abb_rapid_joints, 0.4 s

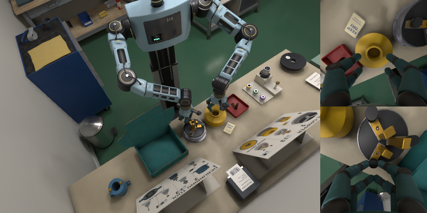R joints 72 11 -105 77 -104 69 -64, 452 -10 101, 0 0 -100, 70 -71 0, 14, tips 18 -15 130, 19 15 130, -19 6 127, -19 -5 128. L joints 60 42 -84 95 -114 78 -50, 463 178 128, 0 0 -100, -24 -97 0, 53, tips 19 35 131, 19 -35 131, -19 -34 131, -19 35 131. Torso joints 905. Base. Camera 997 -176 1138, -55 3 -84, 27 95 -15
T_ROB_R: MoveAbsJ [71.8,11.5,-104.9,76.6,-104.4,68.7,-64.1], vmax, fine, tool0;
T_ROB_R: g_MoveTo 14.2;
T_ROB_R: Set_thumb [18.5,-15.1,129.6];
T_ROB_R: Set_index [18.6,15.2,130.1];
T_ROB_R: Set_middle [-18.6,5.9,127.3];
T_ROB_R: Set_ring [-18.6,-5.2,127.5];
T_ROB_L: MoveAbsJ [60.1,42.1,-84.0,94.5,-113.6,77.7,-50.3], vmax, fine, tool0;
T_ROB_L: g_MoveTo 53.3;
T_ROB_L: Set_thumb [18.8,34.7,130.8];
T_ROB_L: Set_index [18.6,-34.8,131.0];
T_ROB_L: Set_middle [-18.6,-34.5,130.8];
T_ROB_L: Set_ring [-18.6,34.7,130.9];
Set_torso [905.3];
Set_base [0.0,0.0,0.0];

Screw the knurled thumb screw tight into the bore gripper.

T_ROB_R: MoveAbsJ [67.9,9.1,-100.0,74.5,-108.5,71.8,-0.9], vmax, fine, tool0;
T_ROB_R: g_MoveTo 0.0;
T_ROB_R: Set_thumb [18.3,3.6,121.1];
T_ROB_R: Set_index [18.6,-13.3,114.6];
T_ROB_R: Set_middle [-18.6,-14.9,114.8];
T_ROB_R: Set_ring [-18.6,15.5,115.0];
T_ROB_L: MoveAbsJ [60.1,42.1,-84.0,94.4,-113.6,77.7,-50.3], vmax, fine, tool0;
T_ROB_L: g_MoveTo 53.6;
T_ROB_L: Set_thumb [18.8,34.6,130.5];
T_ROB_L: Set_middle [-18.6,-34.8,130.9];
T_ROB_L: Set_ring [-18.6,34.0,131.7];
Set_base [0.0,-0.1,0.0];
